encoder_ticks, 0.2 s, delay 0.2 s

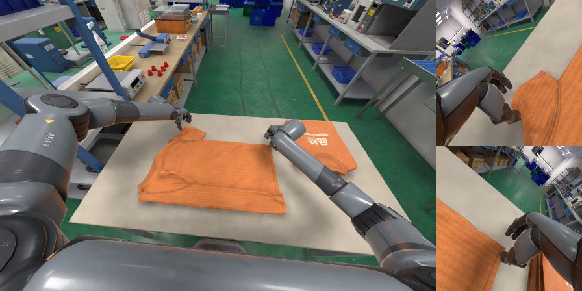R joints 26 40 -38 91 23 -59 44, 644 -228 61, 0 0 -100, 100 0 0, 39, tips 17 22 123, 26 76 124, 6 79 124, -15 77 121. L joints 75 52 -104 69 96 -19 10, 721 256 72, 0 0 -100, -91 42 0, 54, tips 17 -11 124, 27 -82 125, 6 -82 124, -16 -82 121. Torso joints 714. Base. Head 5 52. Camera 125 7 662, 61 5 -79, 9 -100 0
2342,2508,1612,3086,2310,1379,2544,39,17,22,123,26,76,124,6,79,124,-15,77,121,2906,2636,869,2831,3135,1828,2157,54,17,-11,124,27,-82,125,6,-82,124,-16,-82,121,714,0,0,2048,2105,2641

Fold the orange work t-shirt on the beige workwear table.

2340,2482,1595,3033,2282,1417,2546,43,16,17,124,26,77,125,6,77,125,-16,77,121,2840,2571,929,2720,3183,1820,2054,55,17,-11,124,27,-82,125,6,-81,124,-16,-82,121,714,0,0,2048,2104,2640
